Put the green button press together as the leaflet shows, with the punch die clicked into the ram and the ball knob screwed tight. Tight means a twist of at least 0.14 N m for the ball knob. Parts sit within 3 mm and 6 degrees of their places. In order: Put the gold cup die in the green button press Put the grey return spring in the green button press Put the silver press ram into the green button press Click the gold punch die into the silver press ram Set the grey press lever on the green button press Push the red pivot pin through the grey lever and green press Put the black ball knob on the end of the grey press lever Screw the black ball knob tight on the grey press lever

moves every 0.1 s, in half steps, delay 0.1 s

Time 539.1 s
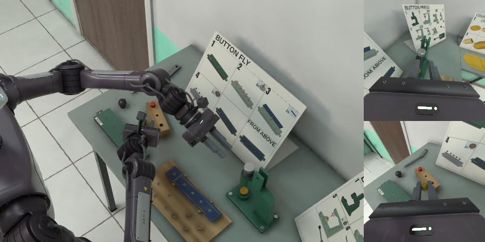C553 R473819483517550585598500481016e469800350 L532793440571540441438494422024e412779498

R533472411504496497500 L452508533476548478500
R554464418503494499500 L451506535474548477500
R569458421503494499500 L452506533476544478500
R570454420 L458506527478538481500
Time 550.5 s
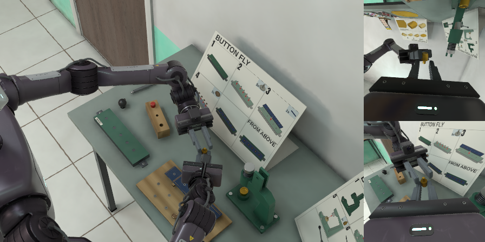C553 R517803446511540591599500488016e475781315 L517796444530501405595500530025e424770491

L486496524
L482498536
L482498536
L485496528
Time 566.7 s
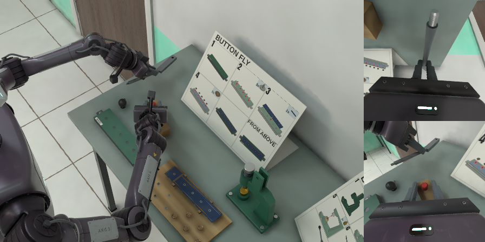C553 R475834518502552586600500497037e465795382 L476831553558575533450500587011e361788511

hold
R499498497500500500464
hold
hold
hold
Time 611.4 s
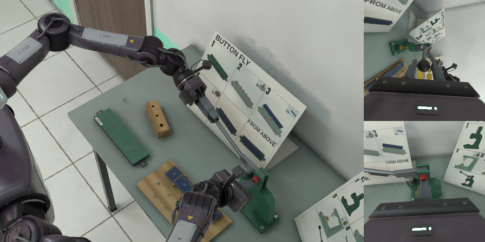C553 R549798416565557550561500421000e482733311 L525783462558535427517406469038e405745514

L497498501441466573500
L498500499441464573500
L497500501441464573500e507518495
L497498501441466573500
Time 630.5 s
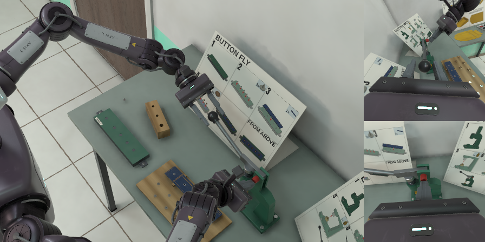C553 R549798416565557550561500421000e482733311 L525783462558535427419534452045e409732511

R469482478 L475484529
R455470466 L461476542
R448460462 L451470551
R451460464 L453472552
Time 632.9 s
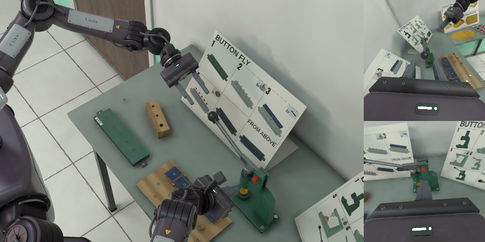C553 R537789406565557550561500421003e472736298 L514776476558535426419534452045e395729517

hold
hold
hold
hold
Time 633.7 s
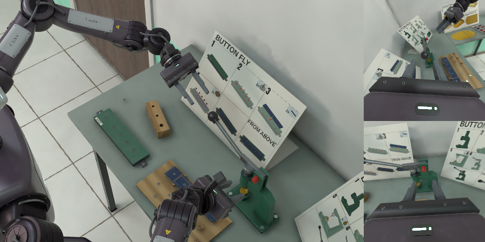C553 R537789406565557550561500421040e472736298 L514776476558535426419534452045e395729517

hold
hold
hold
hold
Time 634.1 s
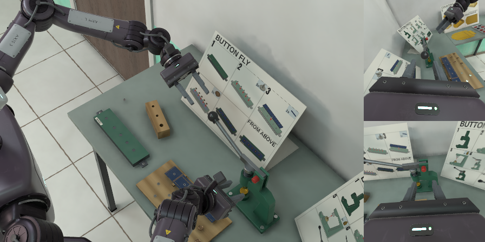C553 R537789406565557550561500421040e472736298 L514776476558535426419534452045e395729517

done
